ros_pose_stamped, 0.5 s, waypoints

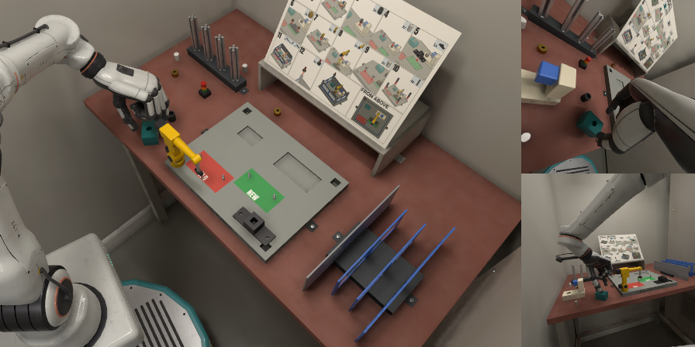R 427 347 73, -9 -26 -96, 93 -37 1, 31, tips 21 30 177, 22 103 178, 8 61 105, -14 57 94, -31 56 85. Base. Camera 306 -415 956, 28 45 -85, 85 -52 0
pose: {position: {x: 0.4266, y: 0.3470, z: 0.0731}, orientation: {x: 0.821, y: 0.554, z: -0.112, w: 0.084}}
gripper: {position: 0.0306}
thumb: {thumb_x: 0.0212, thumb_y: 0.0304, thumb_z: 0.1767}
index: {index_x: 0.0217, index_y: 0.1032, index_z: 0.1784}
middle: {middle_x: 0.0084, middle_y: 0.0613, middle_z: 0.1053}
ring: {ring_x: -0.0142, ring_y: 0.0571, ring_z: 0.0940}
little: {little_x: -0.0306, little_y: 0.0555, little_z: 0.0848}
base: {forward: 0.0000, left: 0.0000, turn_left: 0.000}

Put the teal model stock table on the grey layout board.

pose: {position: {x: 0.4257, y: 0.3572, z: 0.0322}, orientation: {x: 0.836, y: 0.533, z: -0.110, w: 0.074}}
gripper: {position: 0.0309}
thumb: {thumb_x: 0.0211, thumb_y: 0.0299, thumb_z: 0.1766}
index: {index_x: 0.0214, index_y: 0.1029, index_z: 0.1784}
middle: {middle_x: 0.0087, middle_y: 0.0615, middle_z: 0.1052}
ring: {ring_x: -0.0143, ring_y: 0.0570, ring_z: 0.0939}
little: {little_x: -0.0298, little_y: 0.0556, little_z: 0.0846}
base: {forward: -0.0001, left: 0.0002, turn_left: 0.000}
